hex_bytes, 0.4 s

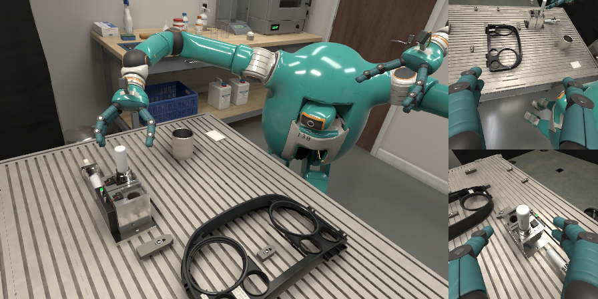R -212 382 598, 4 57 -82, -100 1 -5, 98, tips 0 -59 146, 12 56 147, -12 56 147. L 420 230 677, -70 67 -25, -40 -8 91, 126, tips 0 75 145, 12 -74 147, -12 -74 147. Camera 563, 5 54 84, 100 -8 0

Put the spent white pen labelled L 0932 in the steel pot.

8108068BC7F67E981E5C98008407F08007DA7F88007DA7F8800800800800800800000800800800800800800800800800
